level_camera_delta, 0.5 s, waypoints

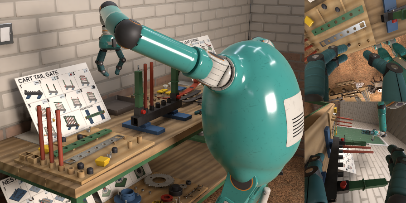R 232 561 1999, -75 -21 -62, 28 -96 -2, 126, tips 0 -75 146, 12 74 147, -12 74 147. L -162 363 1687, 0 100 0, 86 0 50, 32, tips 0 25 146, 12 -24 146, -12 -24 146. Base. Camera 1523, 0 28 96, 100 1 0

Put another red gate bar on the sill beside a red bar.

R500500500t500500500i500500500m500500500 L394533330500465500500t500499500i500501500m500500500 B500500500
